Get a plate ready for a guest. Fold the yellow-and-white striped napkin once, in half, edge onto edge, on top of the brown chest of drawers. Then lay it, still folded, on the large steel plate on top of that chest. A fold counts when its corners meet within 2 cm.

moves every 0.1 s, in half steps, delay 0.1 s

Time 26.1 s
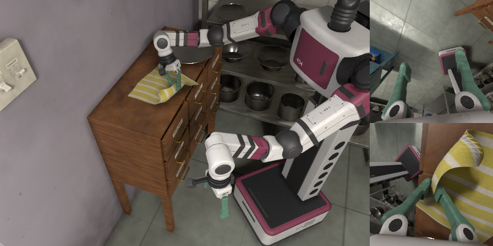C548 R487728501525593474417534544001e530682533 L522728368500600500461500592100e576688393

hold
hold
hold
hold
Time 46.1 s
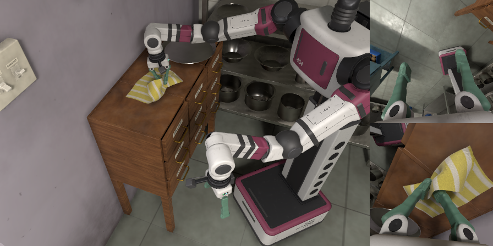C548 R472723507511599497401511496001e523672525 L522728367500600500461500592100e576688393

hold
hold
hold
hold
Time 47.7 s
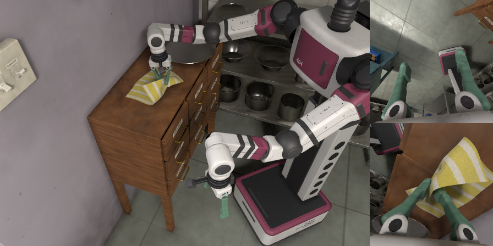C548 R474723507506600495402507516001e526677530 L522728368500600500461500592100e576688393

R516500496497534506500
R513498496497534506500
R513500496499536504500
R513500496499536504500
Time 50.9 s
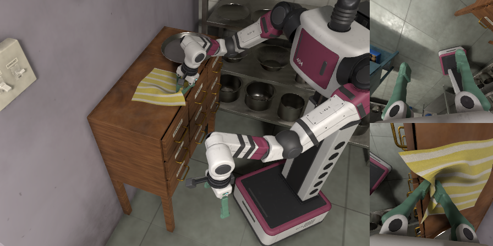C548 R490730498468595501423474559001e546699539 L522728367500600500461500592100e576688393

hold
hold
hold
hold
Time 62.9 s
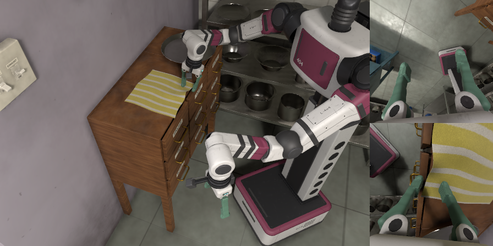C548 R499735512483598498412486546037e552694553 L522728367500600500461500592100e576688393

R500504500500500503500
R504504499500500503490
R504504499503500503500
R504502499
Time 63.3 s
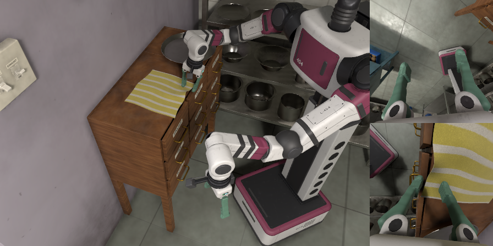C548 R500735512480598499413483546033e552695553 L522728368500600500461500592100e576688393

R504500499497500497493
R500500500494500491495
R499498501492500486500
R499498501490500482497
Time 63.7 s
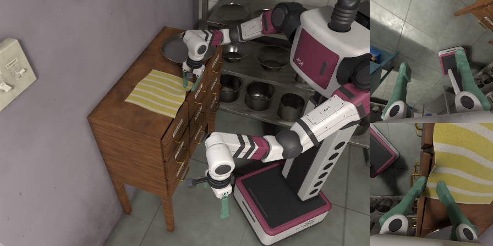C548 R500734512486599496412489546023e551693553 L522728367500600500461500592100e576688393

R496498501489500477500
R496498501488500476497
R496498501486500477500
R497498503487500479500
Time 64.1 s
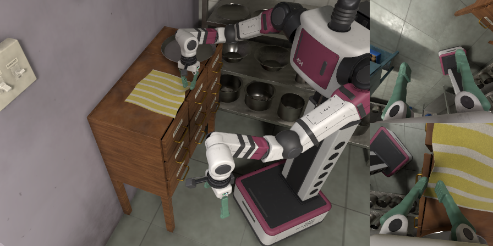C548 R499734512503599486412509546018e547691552 L522728367500600500461500592100e576688393

R499500501493500487500
R500502500499500496500
hold
hold
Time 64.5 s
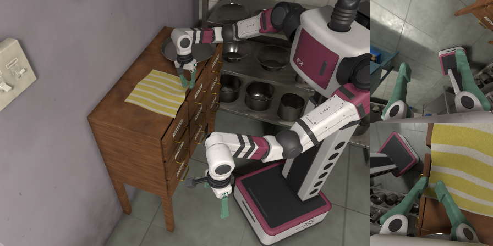C548 R499733513509598483413516546018e545690550 L522728368500600500461500592100e576688393

R497498500500500500508
R496494501
R494494503
R496498501500500500505
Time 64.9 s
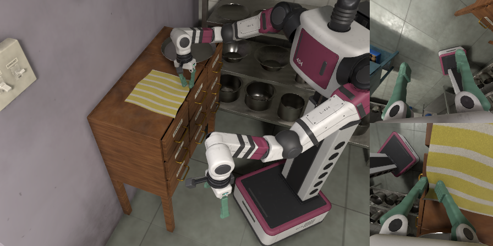C548 R498733513509598483413516546018e545689550 L522728368500600500461500592100e576688393

R497504500
R500510500500500500497
R499508501497500494500
R497506503493500487490
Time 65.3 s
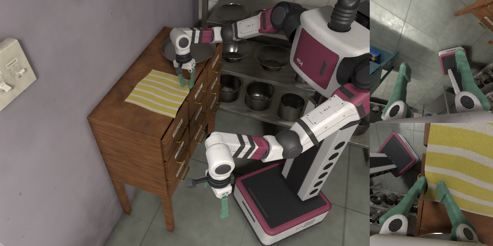C548 R498733513510598483413516546021e544689550 L522728368500600500461500592100e576688393

R496504501492500483500
R496502501492500483497
R496502501492500486500
R496502501493500487494
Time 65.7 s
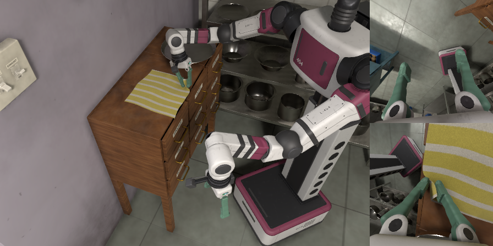C548 R497733514522595477416531544011e540687547 L522728368500600500461500592100e576688393

R496502501496500493494
hold
R497500503
R496500504
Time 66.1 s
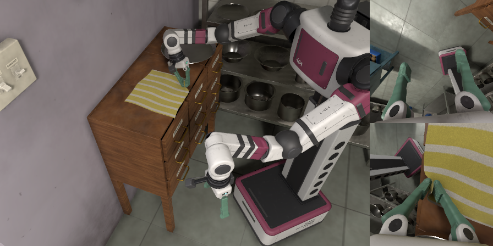C548 R496733514526593475417535543002e539687545 L522728368500600500461500592100e576688393

R494500503
R496498501
R497496500
R499494501
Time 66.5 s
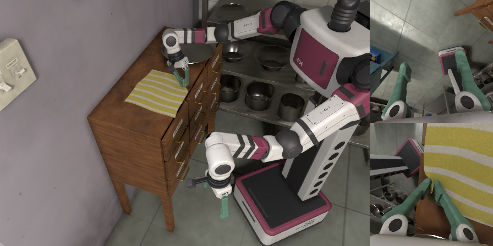C548 R495733514525593475417534543002e538686545 L522728368500600500461500592100e576688393

hold
hold
hold
R497494503493500501500
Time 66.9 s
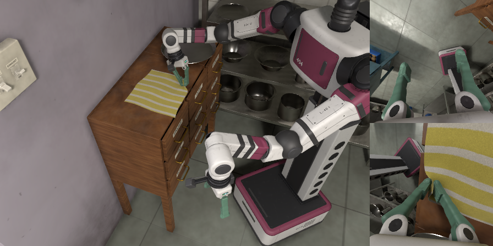C548 R495733514525593475417534543002e538686545 L522728368500600500461500592100e576688393

R494486508483500505500
R493480513476500507500
R490478513472500508500
R484476515470500512500
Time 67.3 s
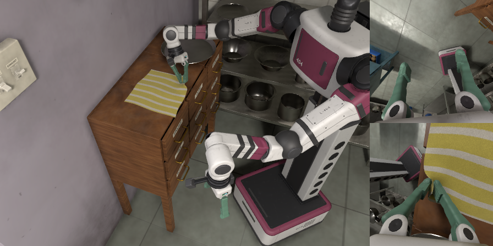C548 R493729517521589460415537537002e540684550 L522728368500600500461500592100e576688393

R480478517472500517500
R476480515473502518500
R473482515473504518500
R470482515474504520500
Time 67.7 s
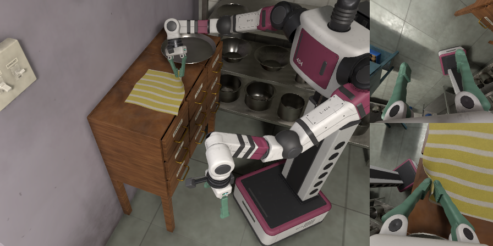C548 R489724520511582443411534531002e542682554 L522728368500600500461500592100e576688393

R470482515476504518500
R476484512480502517500
R482488510484502513500
R491494506491502506500
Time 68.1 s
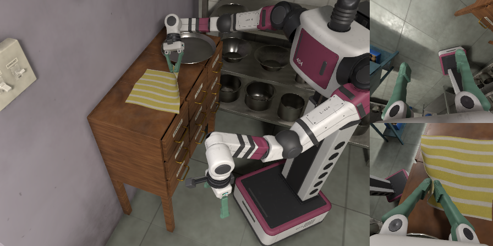C548 R483720523499570429408527528002e542680555 L522728368500600500461500592100e576688393

hold
hold
hold
hold
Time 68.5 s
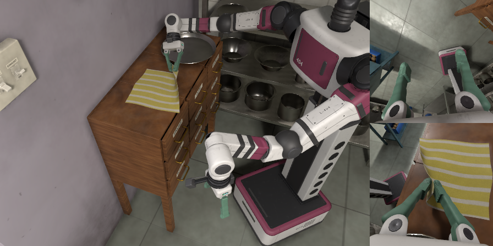C548 R482720523498570428408526528002e542680555 L522728368500600500461500592100e576688393

hold
hold
hold
hold
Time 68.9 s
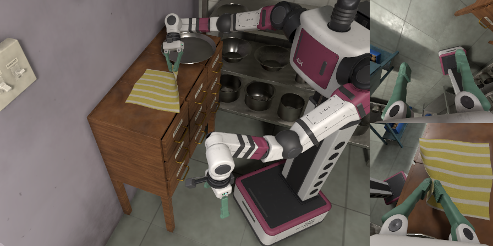C548 R482720524498570428408527528002e542680555 L522728368500600500461500592100e576688393

hold
hold
hold
hold
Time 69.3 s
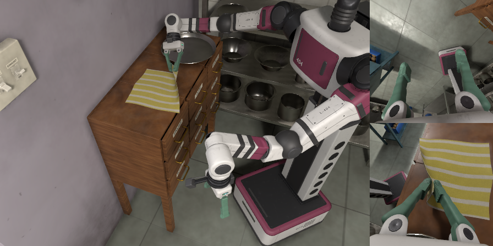C548 R482720524498570428408527528002e542680555 L522728368500600500461500592100e576688393

R497496500497508500500
R494494503493518499500
R491494506490526498500
R489492506489530497500
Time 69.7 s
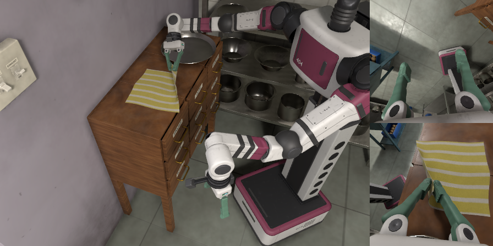C548 R481719524490567426412529537002e545682558 L522728368500600500461500592100e576688393

R489492506489532497500
R489492506489532497500
R490492504487532496500
R489492506487532496500
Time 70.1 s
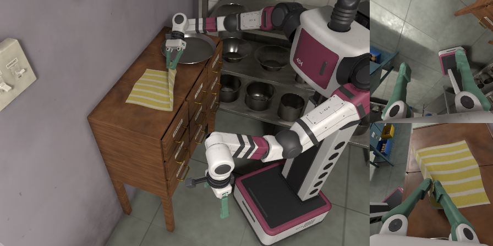C548 R478717525474561425424536555002e552683563 L522728368500600500461500592100e575688393

R490492507489532497500
R490492507489530497500
R491492506490526498500
R493494504493522499500
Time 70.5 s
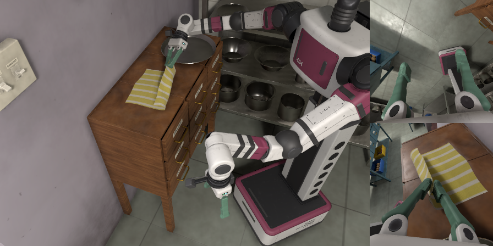C548 R476716527459555428439542567002e558684567 L522728368500600500461500592100e575688393

R496498501496512499500
hold
hold
hold
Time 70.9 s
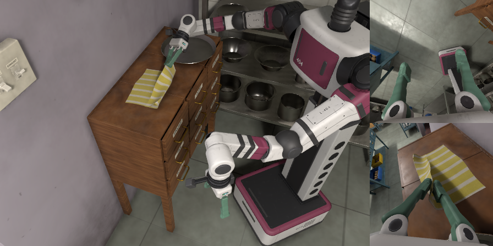C548 R476715527455554429443544569002e560684568 L522728368500600500461500592100e576688393

hold
hold
hold
hold
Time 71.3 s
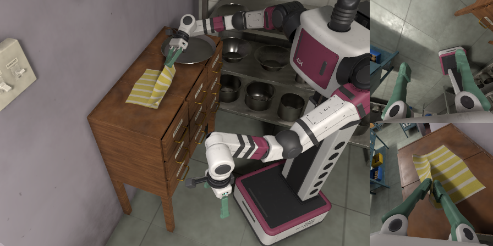C548 R476715527455554429443544569002e560684568 L522728368500600500461500592100e576688393

hold
R490504504504508504500
R479508510510516510500
R473512512513518513500
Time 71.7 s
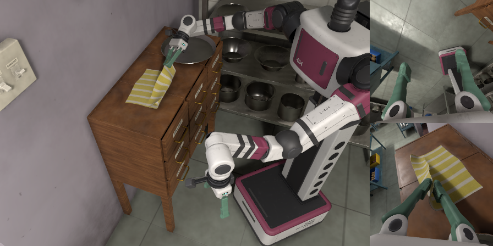C548 R473716528450555434446540574002e561684568 L522728368500600500461500592100e576688393

R469514514514522514500
R467514515514524514500
R469514514514522514500
R473512512513520513500
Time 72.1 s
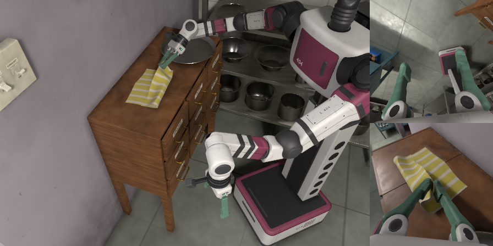C548 R466720531434555449455526586002e561686567 L522728368500600500461500592100e576688393

R477508511511516511500
R487504507507510507500
hold
hold
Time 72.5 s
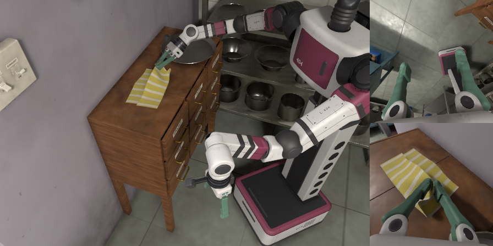C548 R463721532427554458461519590002e562687567 L522728368500600500461500592100e576688393

hold
R491500506496498499500
R482500510492498500500
R473500512489498500500
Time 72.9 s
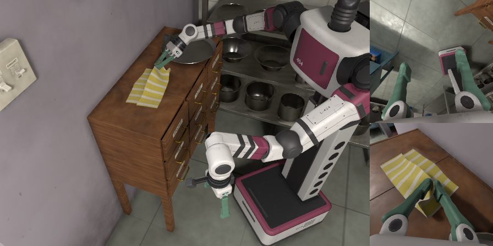C548 R461721534428553455461522589002e560688565 L522728368500600500461500592100e576688393

R470500512489496500500
R472502514490494501500
R474506514496494501500
R483510511513492502500
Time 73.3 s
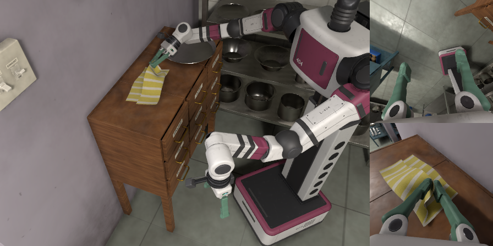C548 R455721536430549449457528586002e554689560 L522728368500600500461500592100e576688393

R489514508528490503500
R491516508534488506500
R491518508534488506500
R491518508535488505500
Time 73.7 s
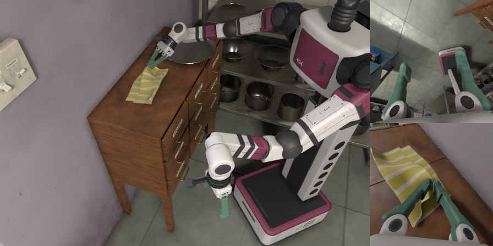C548 R452725538432558455448506585002e549687557 L522728368500600500461500592100e576688393

R491520508534488503500
R493518510531488503500
R496514507525490503500
R497506503516494502500
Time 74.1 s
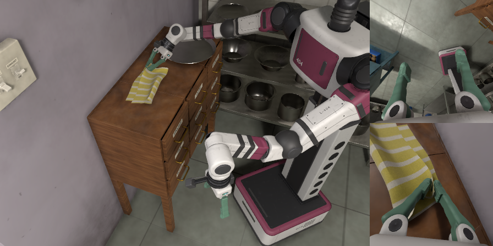C548 R451729540434565463441485579002e546686555 L522728368500600500461500592100e576688393

R499502501
hold
hold
R508494500490504498500
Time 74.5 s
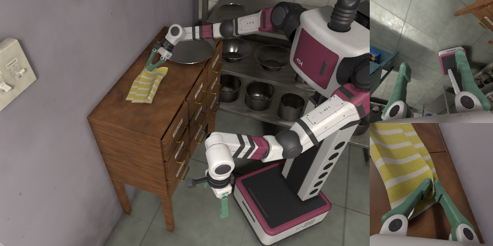C548 R450729540434566464440483578002e546686554 L522728368500600500461500592100e576688393

R514488500480508497500
R520484503476510496500
R521482504470510495500
R523482503468510495500
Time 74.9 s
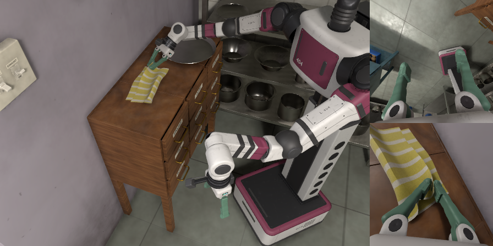C548 R454726541433561457446500584002e550687558 L522728368500600500461500592100e575688393

R523482503468510495500
R520484503469510494500
R513488504472510494500
R497498506489506500500
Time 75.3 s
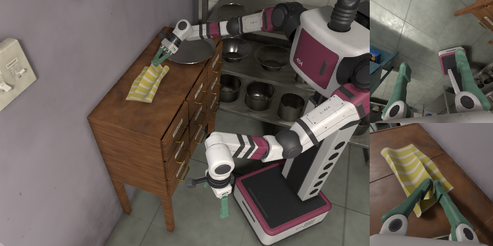C548 R458723542432553449453522586002e554687562 L522728368500600500461500592100e575688393

R484510507511502506500
R479514507523498509500
R479516507527496507500
R480514505530494507500
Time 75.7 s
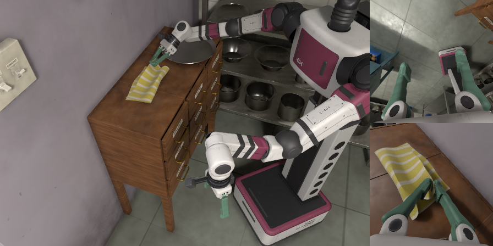C548 R454726543430556456451508587002e551688559 L522728368500600500461500592100e576688393

R482512507532494507500
R480512508534494506500
R480512508531494506500
R483510505528494506500
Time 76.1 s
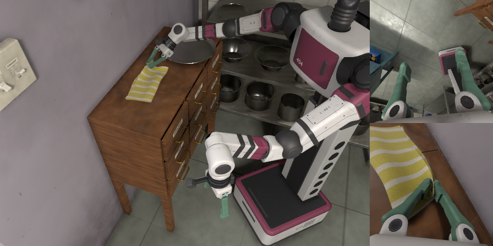C548 R450729545429562466447484584002e548687556 L522728368500600500461500592100e576688393

R487508504524494504500
R493504504
R499500501503500500500
hold
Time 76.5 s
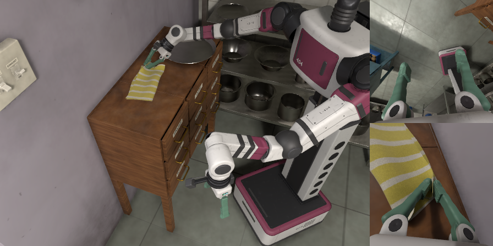C548 R448730545428563471446475580002e546687555 L522728368500600500461500592100e576688393

hold
hold
R500500500500500500511
hold
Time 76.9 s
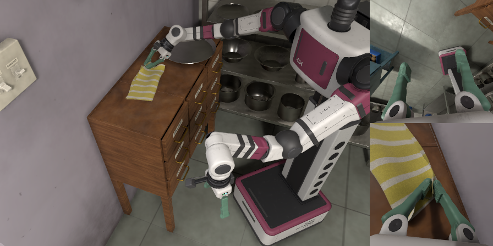C548 R448730546428564472446474580002e546687555 L522728368500600500461500592100e575688393

hold
hold
hold
hold
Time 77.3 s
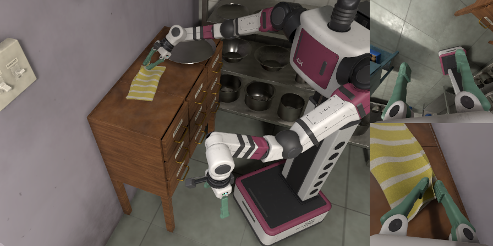C548 R448730546428564472446474580013e546687555 L522728368500600500461500592100e575688393

R500498500500500500512
R499496504499500501500
R497492511499500501519
R494492514497502503500
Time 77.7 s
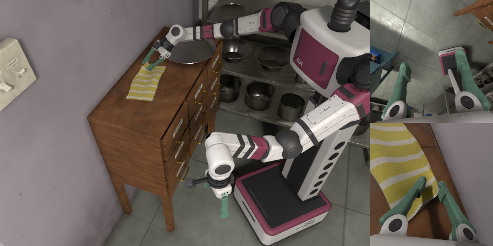C548 R448729547428563471446475580031e546686555 L522728368500600500461500592100e576688393

R493490515497502503514
R491492517497502503500
R490492518499502504510
R488492520499502504500
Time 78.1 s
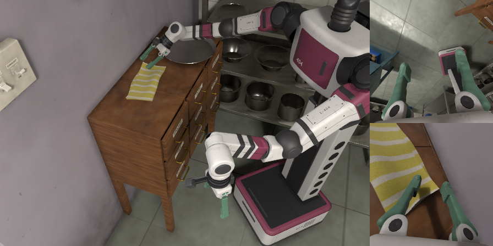C548 R446727550426561471448475581049e544685554 L522728368500600500461500592100e576688393

R488490520499502501500
R491486517499502501500
R493484515497504503503
R496478510
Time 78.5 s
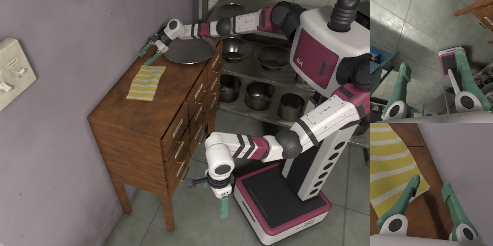C548 R444724554425559471449476583053e541682553 L522728368500600500461500592100e576688393

R497470503500500500509
R501460496
R504454487500496497514
R514470469502486490500
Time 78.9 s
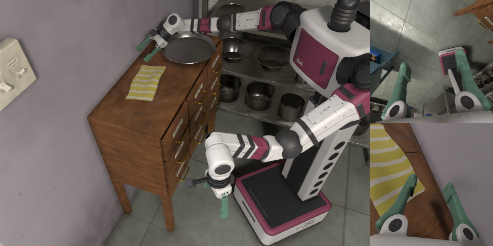C548 R443717554425559471449476583063e542680555 L522728368500600500461500592100e576688393

R523490452502476484514
R529504438502472482500
R532508432502470479514
R533510428503468477500
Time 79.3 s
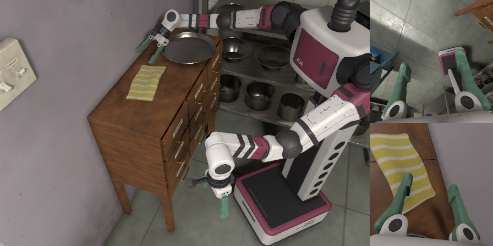C548 R450716541441569458431483570084e541677556 L522728368500600500461500592100e575688393

R535510427503468477513
R536510428503468477500
R535510430503468477506
R533508434502470479500
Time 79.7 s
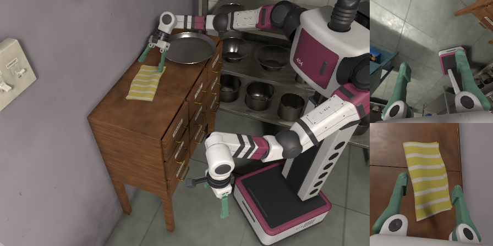C548 R457718525464578449414494551100e536677550 L522728368500600500461500592100e576688393

R529508441502474482500
R522506456500480486500
R514502475502488490500
R509500489501494496500
